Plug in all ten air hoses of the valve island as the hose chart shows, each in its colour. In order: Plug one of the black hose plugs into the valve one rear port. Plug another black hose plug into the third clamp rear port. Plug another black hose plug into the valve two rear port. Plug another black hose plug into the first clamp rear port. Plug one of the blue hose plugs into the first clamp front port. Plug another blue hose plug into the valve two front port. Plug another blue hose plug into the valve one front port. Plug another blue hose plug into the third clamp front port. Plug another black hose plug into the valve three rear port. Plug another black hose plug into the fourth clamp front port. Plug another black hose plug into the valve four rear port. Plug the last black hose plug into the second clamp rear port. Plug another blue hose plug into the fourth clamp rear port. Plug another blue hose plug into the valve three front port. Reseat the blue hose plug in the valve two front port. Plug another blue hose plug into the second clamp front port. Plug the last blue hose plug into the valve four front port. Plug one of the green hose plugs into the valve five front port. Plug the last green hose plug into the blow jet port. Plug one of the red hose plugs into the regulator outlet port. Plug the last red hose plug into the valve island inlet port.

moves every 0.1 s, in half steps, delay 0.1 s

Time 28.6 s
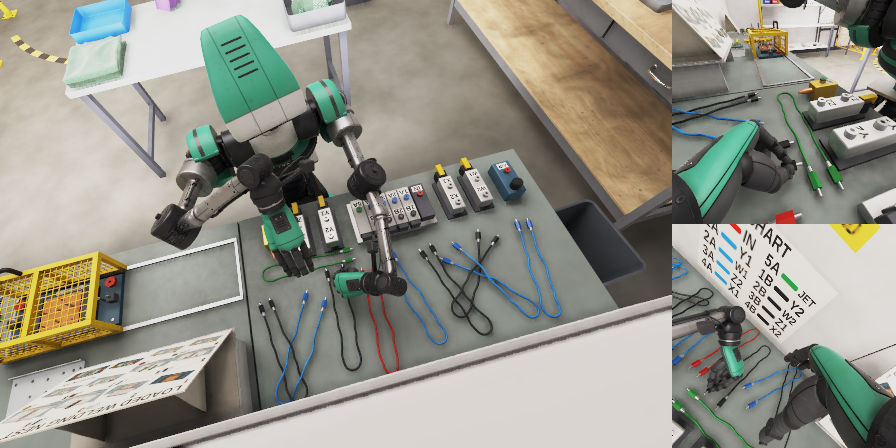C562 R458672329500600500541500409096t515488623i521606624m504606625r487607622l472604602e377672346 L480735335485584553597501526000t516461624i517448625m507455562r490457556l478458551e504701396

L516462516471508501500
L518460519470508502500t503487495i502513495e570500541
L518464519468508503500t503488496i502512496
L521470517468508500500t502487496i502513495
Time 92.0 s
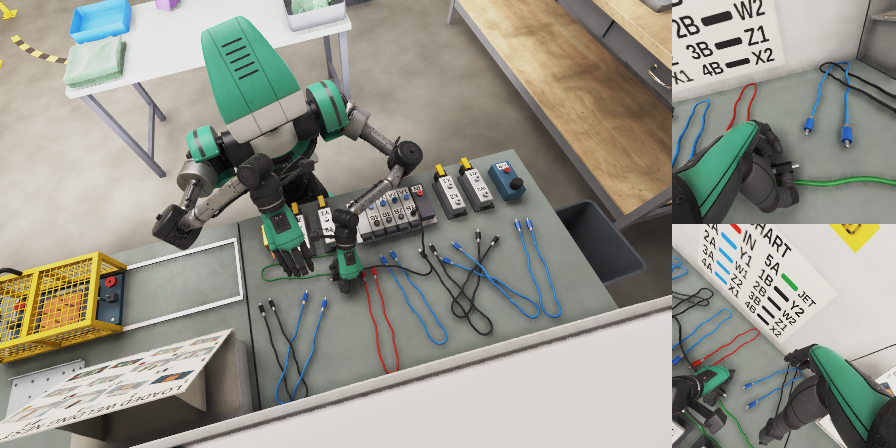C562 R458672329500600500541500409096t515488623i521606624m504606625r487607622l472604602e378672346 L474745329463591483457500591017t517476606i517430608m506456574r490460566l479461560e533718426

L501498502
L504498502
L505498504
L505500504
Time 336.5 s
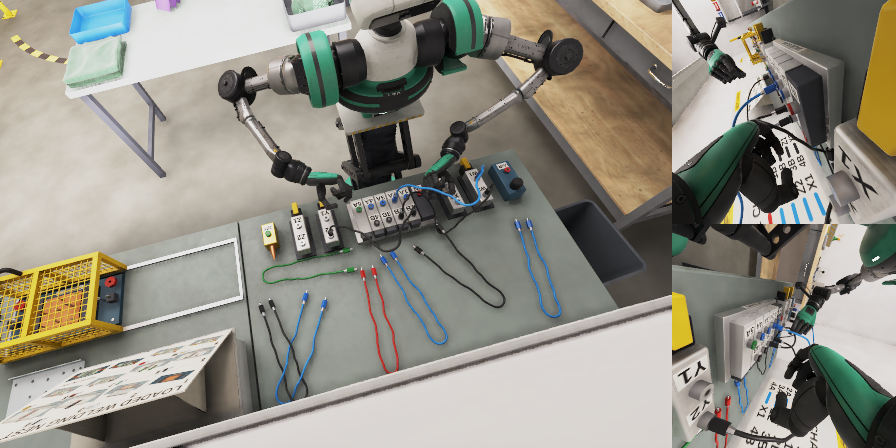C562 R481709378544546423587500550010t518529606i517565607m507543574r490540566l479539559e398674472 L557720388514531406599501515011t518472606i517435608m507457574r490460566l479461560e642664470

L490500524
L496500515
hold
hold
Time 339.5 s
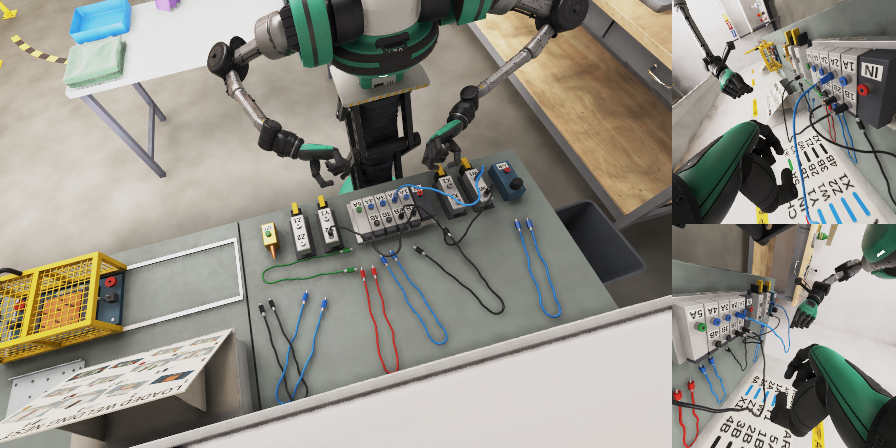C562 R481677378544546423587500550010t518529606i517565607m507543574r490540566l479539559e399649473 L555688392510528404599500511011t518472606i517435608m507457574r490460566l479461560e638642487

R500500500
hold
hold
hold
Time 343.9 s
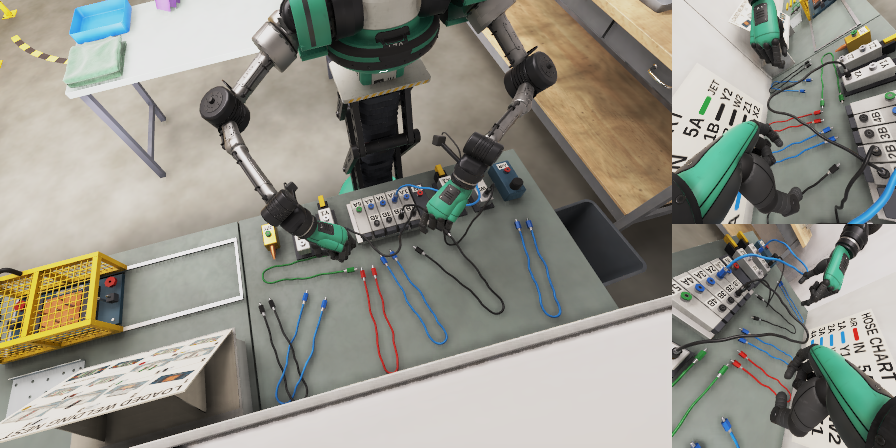C562 R478690329500596472599505516010t518529606i517565607m507543574r490540566l479539559e416641407 L544689351505600499575497566044t515494620i515412621m507457574r490460566l479461560e607652434

R499506491524472503500 L502508482515504519500
R500506493521474502500 L503508483514502517500
R499506496518478502500 L503508486512502514500
R502504499514484503500 L503506491510502510500
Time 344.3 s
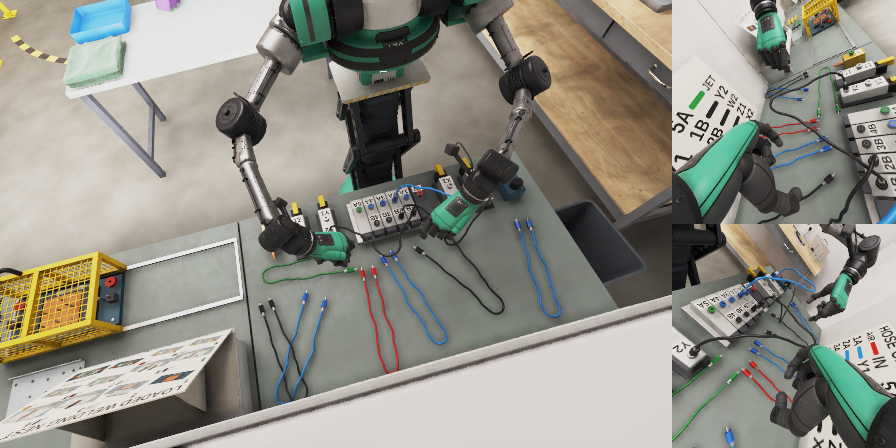C562 R478691328503599488594502535010t518529606i517565607m507543574r490540566l479539559e427641398 L544691348493599509577500564044t515494620i515412621m507457574r490460566l479461560e603652431

R500500500508490502500 L501504494507500507500
R500498500504494502500
hold
R500500500500500500500
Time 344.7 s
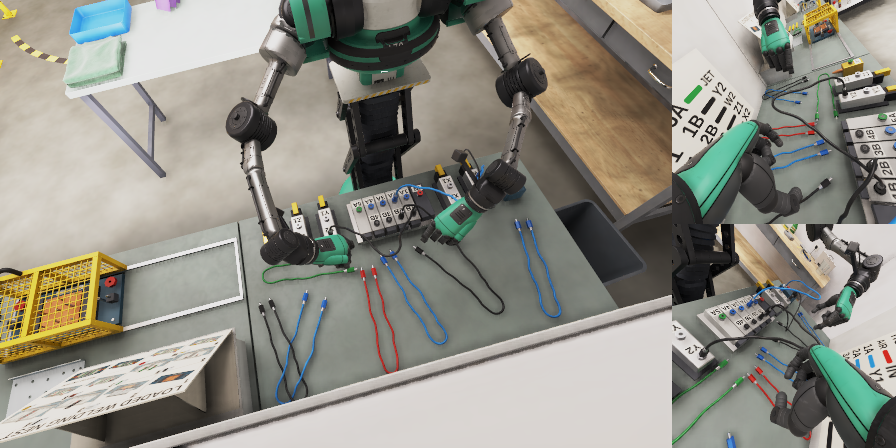C562 R478691328502600494591500542010t518529606i517565607m507543574r490540566l479539559e431640396 L544692347489598513577500564044t515494620i515412621m507457574r490460566l479461560e602652430

hold
hold
R500502500 L500502500
R501512502e506524501 L500512500e494522502
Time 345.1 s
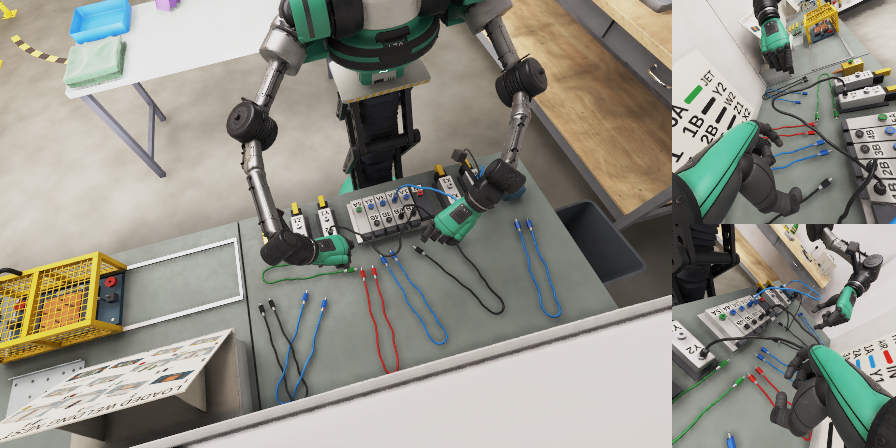C562 R478692328503600494591500541010t518529606i517565607m507543574r490540566l479539559e431640396 L544692347489598513577500564044t515494620i515412621m507457574r490460566l479461560e602652431

R501528502e508548502 L500526500e490544502
R501546502e511568502 L501544502e490562502
R499552498e510570500 L500554500e491564501
R500552500e510566500 L500554500e493562500
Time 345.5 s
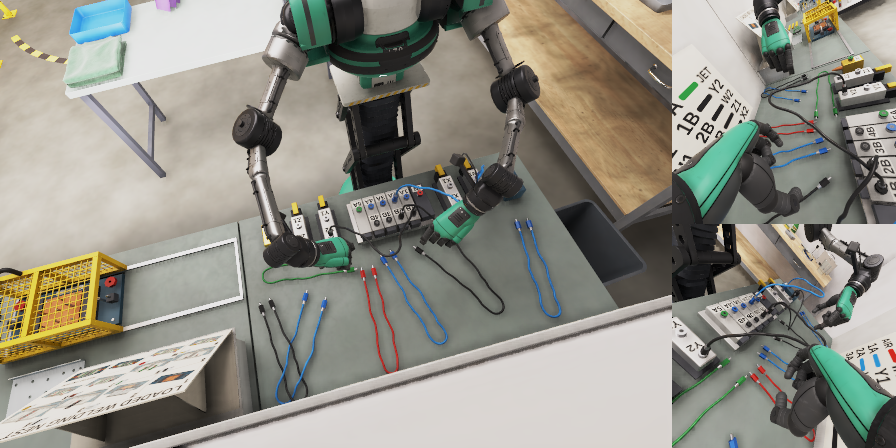C562 R478698328503600494591500541010t518529606i517565607m507543574r490540566l479539559e433652397 L544699347489598513577500564044t515494620i515412621m507457574r490460566l479461560e600662431

R500546500e504558499 L500548500e494556499
R500538500e503552498 L500538500e498550497
R500538500500500500500e503552498 L500536500500502500500e498550497
R500540500e503554498 L500538500e498552497
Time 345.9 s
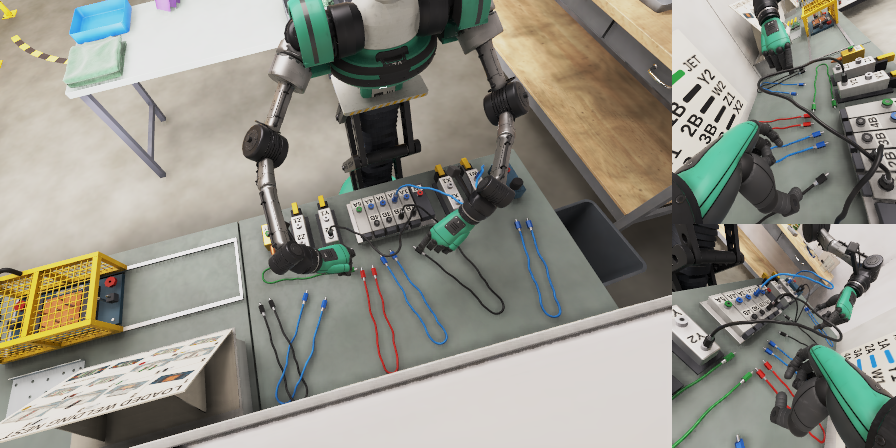C562 R478708328503600494591500541010t518529606i517565607m507543574r490540566l479539559e434663397 L544708347489598513577500564044t515494620i515412621m507457574r490460566l479461560e599673431

R500542500e501554497 L500542500e501554497
R500542500e501556497 L500544500e502556499
R498542501e499558498 L500542500e502556499
R501542502e502558499 L498542501e501556497
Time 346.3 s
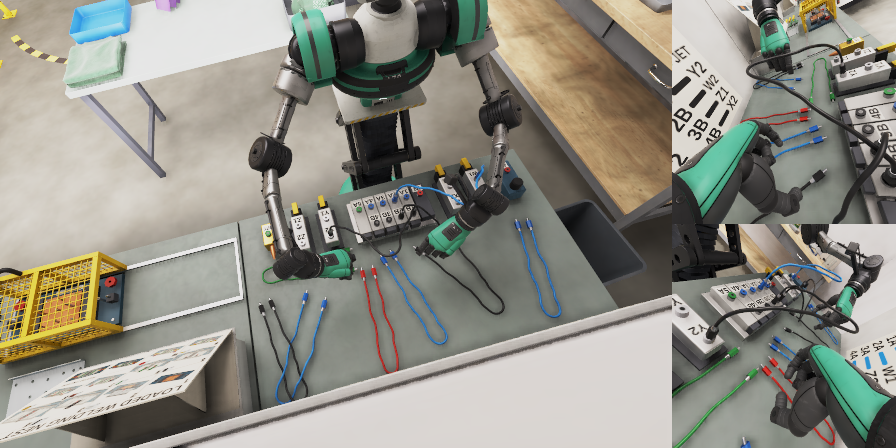C562 R478717328503600494591500541010t518529606i517565607m507543574r490540566l479539559e434675396 L544717347489598514578500563044t515494620i515412621m507457574r490460566l479461560e599684431

R501538502e502558499 L500538500e501556497
R500530500e501556497 L500530500e502554496
R500516500e501542497 L501516502e501540497
hold
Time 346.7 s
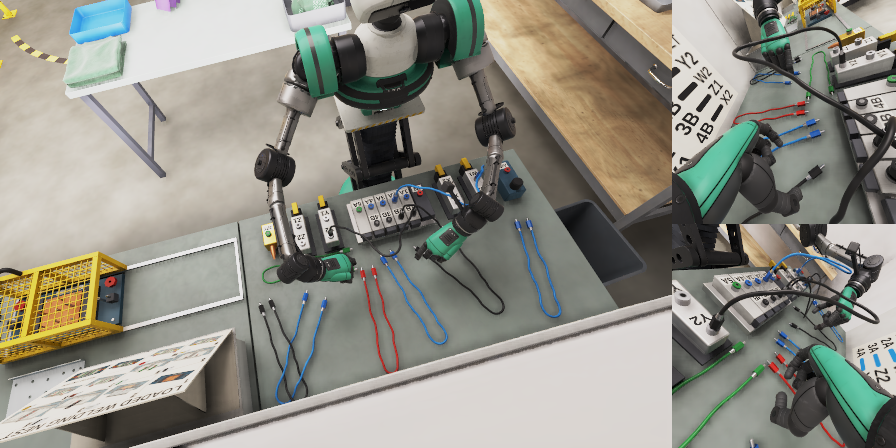C562 R478724328503600494591500541010t518529606i517565607m507543574r490540566l479539559e434686396 L544725347489598514578500563044t515494620i515412621m507457574r490460566l479461560e599695430

L500496500
hold
R499502503
hold
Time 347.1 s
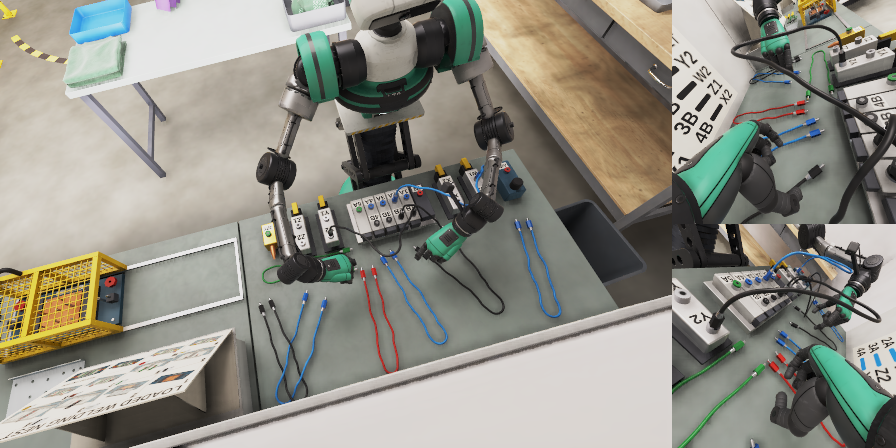C562 R478724328503600494591500541010t518529606i517565607m507543574r490540566l479539559e434686396 L544724347489598513578500563044t515494620i515412621m507457574r490460566l479461560e599694430

hold
L488508501503498501500
L473516504507494500500
L456524506513492498500
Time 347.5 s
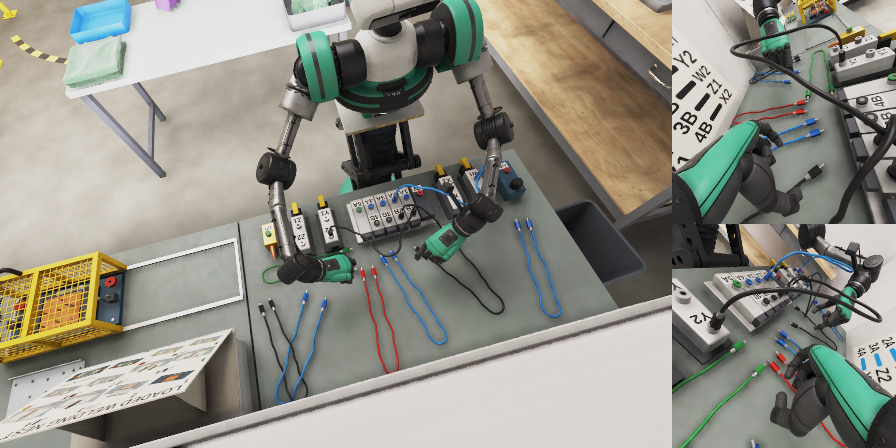C562 R478724328503600494591500541010t518529606i517565607m507543574r490540566l479539559e434686396 L543725347488598515577500564044t515494620i515412621m507457574r490460566l479461560e597695429

L448528509518492497500
L441528514514494500500
L442526518509496499500
L449522521
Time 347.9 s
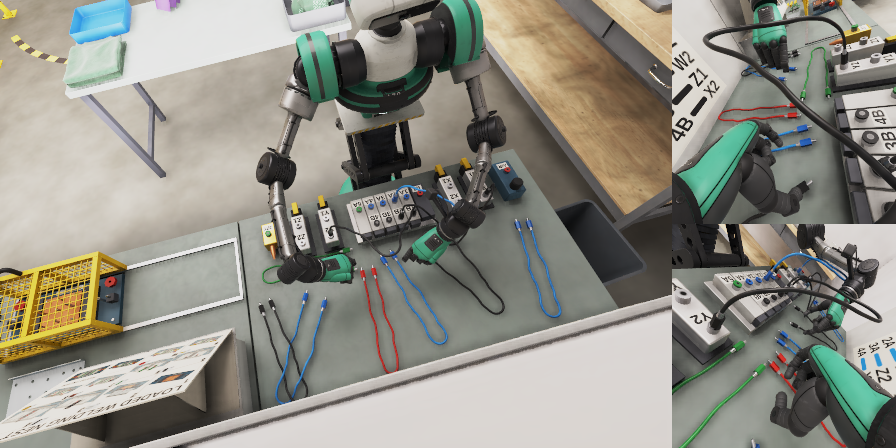C562 R478724328503600494591500541010t518529606i517565607m507543574r490540566l479539559e434686396 L532730349488596524574492567044t515494620i515412621m507457574r490460566l479461560e591696427

L459518521
L471512518
L479508512
L489504505
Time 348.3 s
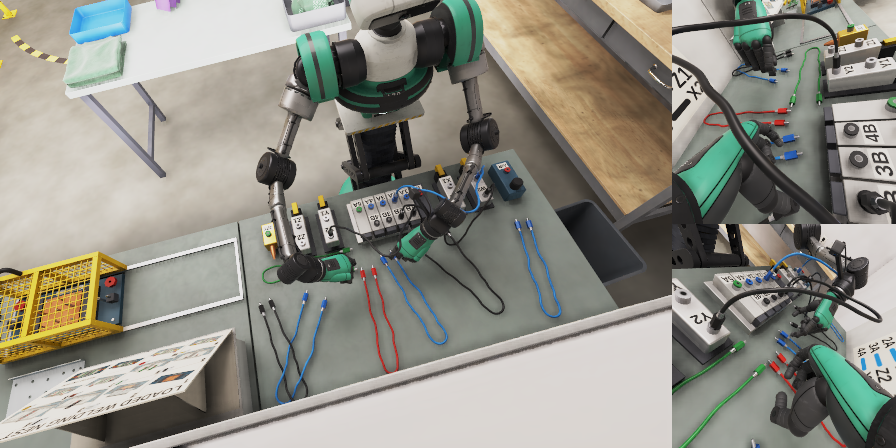C562 R478724328503600494591500541010t518529606i517565607m507543574r490540566l479539559e434686396 L524734353489596525573491567044t515494620i515412621m507457574r490460566l479461560e588698428

L497502502
hold
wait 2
R500500500 L499504503
L499508503501500502500
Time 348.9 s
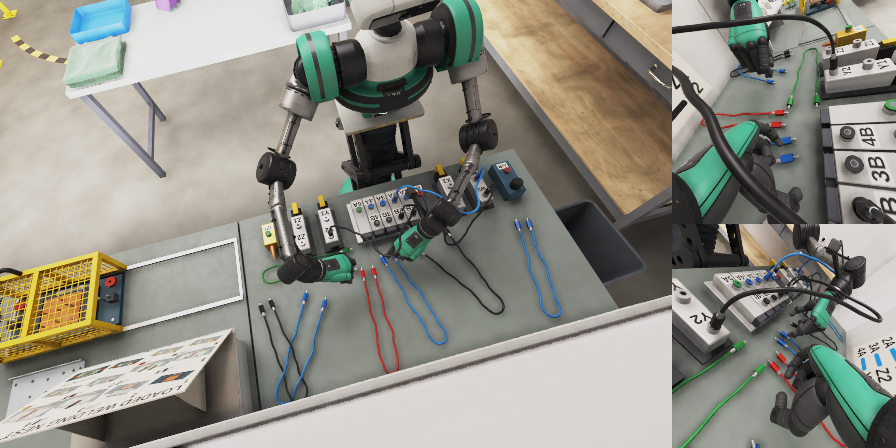C562 R478724328503600494591500541010t518529606i517565607m507543574r490540566l479539559e434686396 L523734353489596525573491567044t515494620i515412621m507457574r490460566l479461560e588698429

L499512503
L499512503
L498512504
L498512504
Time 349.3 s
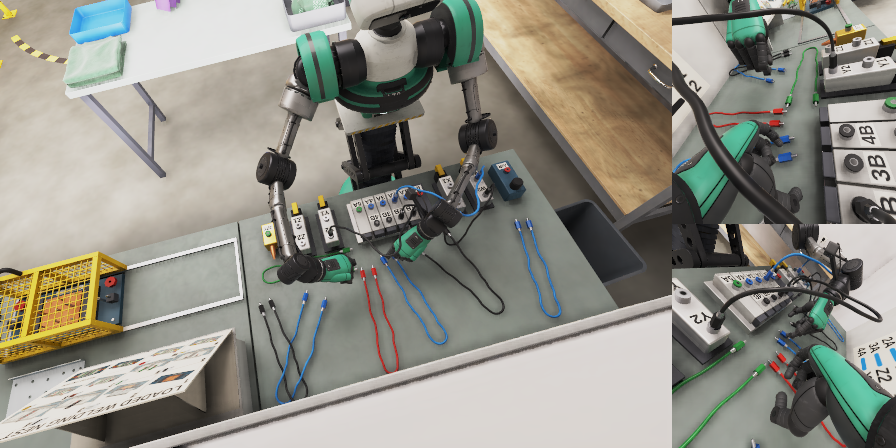C562 R478724328503600494591500541010t518529606i517565607m507543574r490540566l479539559e434686396 L523736354488596525574491567044t515494620i515412621m507457574r490460566l479461560e588699429

L499512503
L501510502
L503510501
L503510501
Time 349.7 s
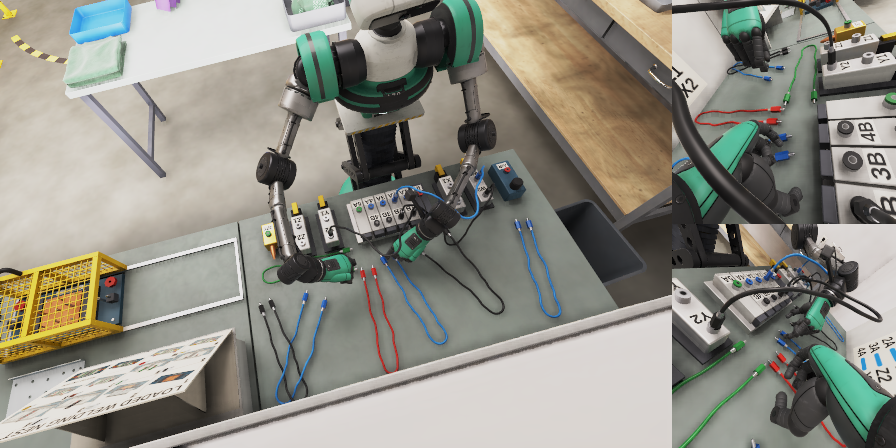C562 R478724328503600494591500541010t518529606i517565607m507543574r490540566l479539559e434686396 L523739354488596525574491567044t515494620i515412621m507457574r490460566l479461560e588700430

L504510502
L505508504
L509506506
L511504505
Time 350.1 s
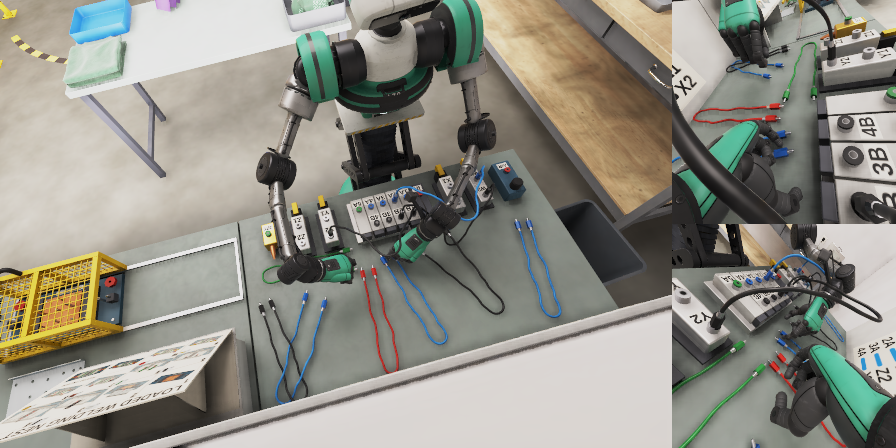C562 R478724328503600494591500541010t518529606i517565607m507543574r490540566l479539559e434686396 L524741355488596525574491567044t515494620i515412621m507457574r490460566l479461560e588701431

L512502504
L514502503
L514500503
L512500504i501501499
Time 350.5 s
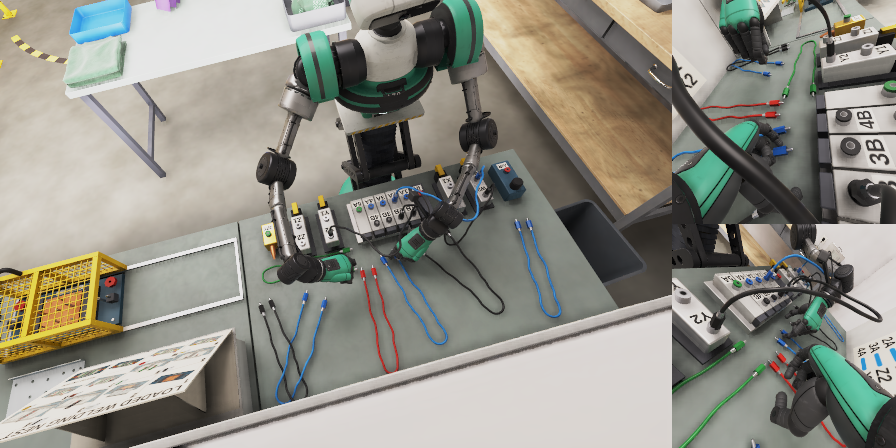C562 R478724328503600494591500541010t518529606i517565607m507543574r490540566l479539559e434686396 L527741356488596525574491567045t515494620i515412621m507457574r490460566l479461560e590701432

L512498504
L513500505
L512498504
L512500504
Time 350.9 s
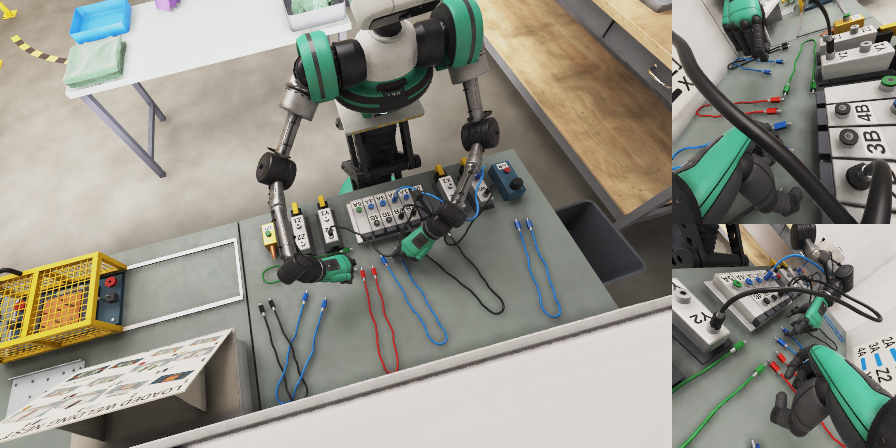C562 R478724328503600494591500541010t518529606i517565607m507543574r490540566l479539559e434686396 L529741356488596525574491567044t515494620i516413620m507457574r490460566l479461560e592701433

L511498502
L512500504
L512500504
L512500504
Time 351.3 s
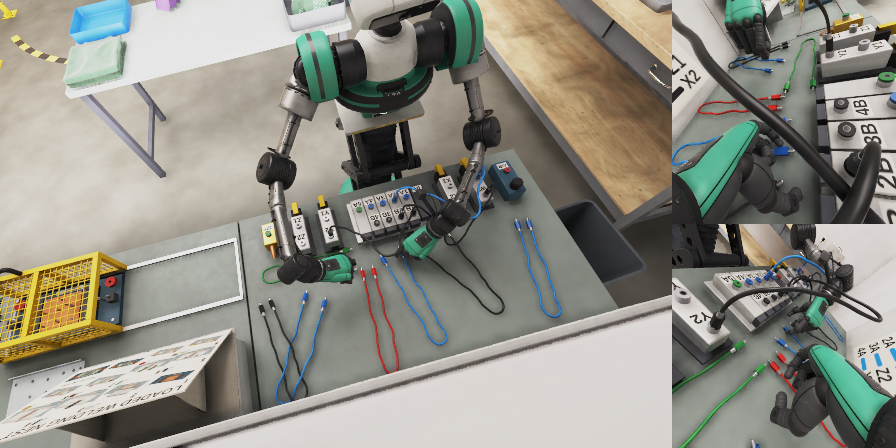C562 R478724328503600494591500541010t518529606i517565607m507543574r490540566l479539559e434686396 L531741357488596525574491567044t515494620i516413620m507457574r490460566l479461560e593701434

L508500502
L506500501i499500501
hold
hold
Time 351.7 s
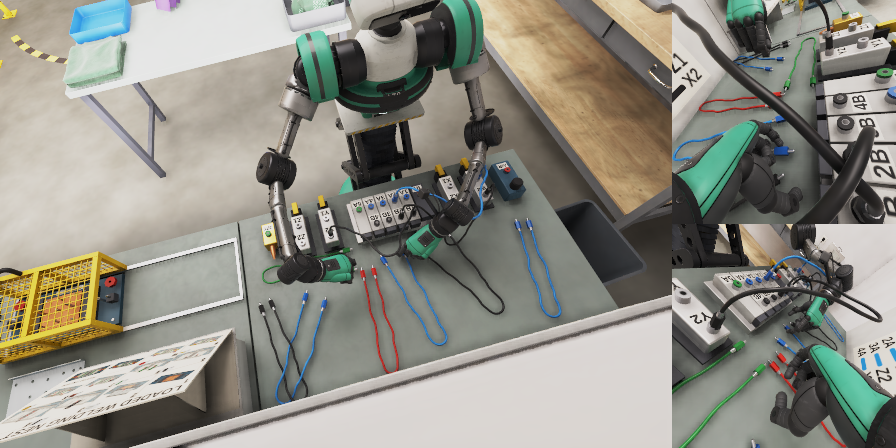C562 R478724328503600494591500541010t518529606i517565607m507543574r490540566l479539559e434686396 L533741357488596525574491567044t515494620i515413621m507457574r490460566l479461560e594702435

hold
L492500498
L482498495
L477498494
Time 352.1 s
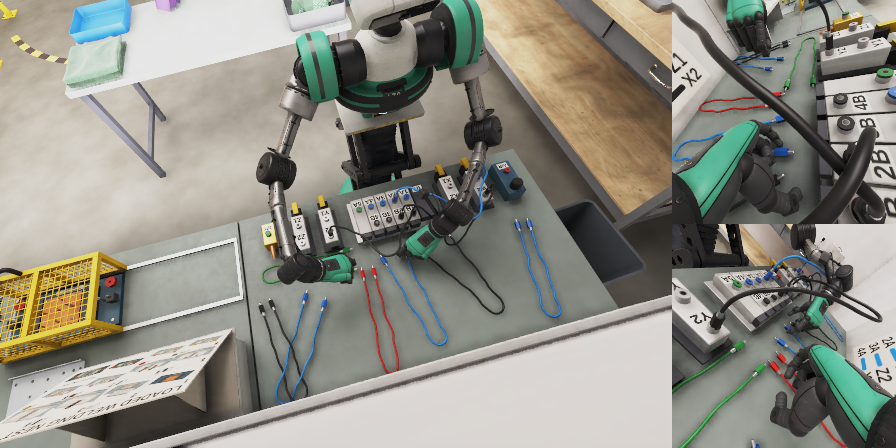C562 R478724328503600494591500541010t518529606i517565607m507543574r490540566l479539559e434686396 L532741357488596525574491567044t515494620i515413621m507457574r490460566l479461560e594702434

L477498494
L481500496
L486498497
hold
